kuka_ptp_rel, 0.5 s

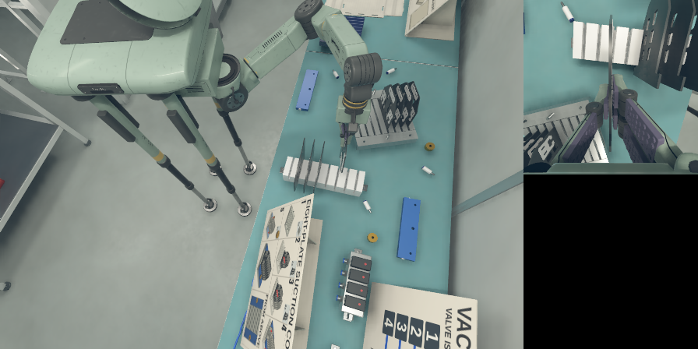R joints -38 107 67 107 62 96 19, 623 -187 179, -2 -19 -98, -100 9 0, 2. Torso joints 617. Base. Camera 501 -627 947, -15 37 -91, 99 8 -13

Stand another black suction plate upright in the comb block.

PTP_REL {A1 -11.82, A2 -13.79, A3 -4.69, A4 2.59, A5 0.00, A6 -7.82, A7 6.91}
GRIP(0.0)
